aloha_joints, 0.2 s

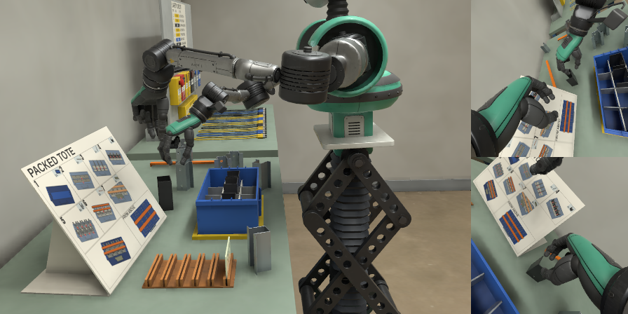R joints 59 20 -74 103 24 -70 55, 478 90 149, 15 8 -99, 89 43 17, 24, tips 15 27 124, 24 67 126, 6 66 125, -10 40 66, -21 39 60. L joints 80 71 -71 99 108 -67 -35, 484 265 264, 1 0 -100, -51 86 -1, 24, tips 15 -27 124, 24 -67 125, 6 -66 125, -10 -40 66, -22 -39 59. Torso joints 356. Base. Camera 215 1448 507, 7 -97 -25, -100 -6 -4
[1.390, 1.233, -1.237, 1.729, 1.879, -1.163, -0.610, 0.25, 0.015, -0.027, 0.124, 0.024, -0.067, 0.125, 0.006, -0.066, 0.125, -0.010, -0.040, 0.066, -0.022, -0.039, 0.059, 1.036, 0.352, -1.300, 1.806, 0.426, -1.218, 0.956, 0.25, 0.015, 0.027, 0.124, 0.024, 0.067, 0.126, 0.006, 0.066, 0.125, -0.010, 0.040, 0.066, -0.021, 0.039, 0.060, 0.356, 0.000, 0.000, 0.000]

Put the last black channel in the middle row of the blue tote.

[1.390, 1.233, -1.237, 1.729, 1.879, -1.162, -0.610, 0.25, 0.015, -0.027, 0.124, 0.024, -0.067, 0.125, 0.006, -0.066, 0.125, -0.010, -0.040, 0.065, -0.021, -0.039, 0.060, 1.014, 0.327, -1.294, 1.731, 0.357, -1.283, 1.044, 0.25, 0.015, 0.027, 0.124, 0.024, 0.067, 0.126, 0.006, 0.066, 0.125, -0.010, 0.041, 0.066, -0.021, 0.039, 0.060, 0.356, 0.000, 0.000, 0.000]
